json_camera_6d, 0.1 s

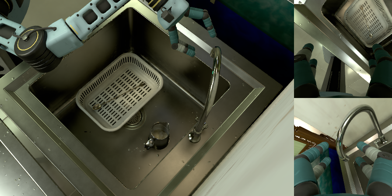R 139 -148 836, 72 66 21, -68 62 40, 55, tips 19 -36 131, 19 35 131, -19 36 131, -19 -35 131. L -152 -342 1107, -2 42 91, 3 91 -42, 112, tips 19 66 131, 19 -66 131, -19 -66 131, -19 66 131. Camera 1263, 2 -42 -91
{"right": {"position": [0.139, -0.148, 0.836], "rotation": [-0.131, 0.434, -0.891, -0.679, 0.616, 0.400], "gripper": 0.055, "thumb": [0.019, -0.036, 0.131], "index": [0.019, 0.035, 0.131], "middle": [-0.019, 0.036, 0.131], "ring": [-0.019, -0.035, 0.131]}, "left": {"position": [-0.152, -0.342, 1.107], "rotation": [0.999, -0.014, 0.033, 0.027, 0.906, -0.422], "gripper": 0.112, "thumb": [0.019, 0.066, 0.131], "index": [0.019, -0.066, 0.131], "middle": [-0.019, -0.066, 0.131], "ring": [-0.019, 0.066, 0.131]}}

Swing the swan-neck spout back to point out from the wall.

{"right": {"position": [0.148, -0.150, 0.838], "rotation": [-0.129, 0.429, -0.894, -0.673, 0.624, 0.397], "gripper": 0.055, "thumb": [0.019, -0.036, 0.131], "index": [0.019, 0.035, 0.131], "middle": [-0.019, 0.036, 0.131], "ring": [-0.019, -0.035, 0.131]}, "left": {"position": [-0.152, -0.342, 1.107], "rotation": [0.999, -0.014, 0.033, 0.026, 0.906, -0.423], "gripper": 0.112, "thumb": [0.019, 0.066, 0.131], "index": [0.019, -0.066, 0.131], "middle": [-0.019, -0.066, 0.131], "ring": [-0.019, 0.066, 0.131]}}
